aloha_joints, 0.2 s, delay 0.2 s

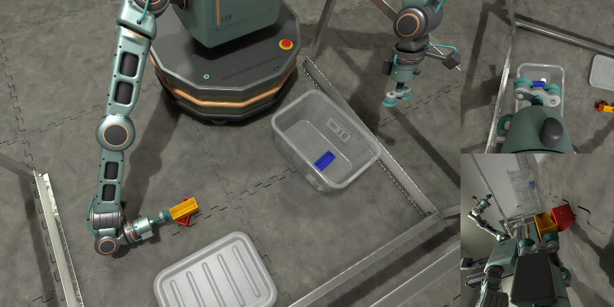R joints 45 43 89 18 -4 -109 -42, 482 -451 81, 5 99 -11, 0 -11 -99, 0. L joints 140 27 42 114 46 -6 -9, 570 197 395, 45 -5 -89, -2 -100 5, 40. Torso joints 6. Camera 734 -373 965, -36 20 -91, 47 88 1
[2.444, 0.473, 0.736, 1.991, 0.805, -0.104, -0.163, 1.00, 0.778, 0.757, 1.549, 0.317, -0.074, -1.899, -0.739, 0.00, 0.006]

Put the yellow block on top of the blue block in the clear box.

[2.444, 0.473, 0.736, 1.991, 0.804, -0.103, -0.163, 1.00, 0.783, 0.793, 1.538, 0.415, -0.093, -1.849, -0.725, 0.00, 0.006]
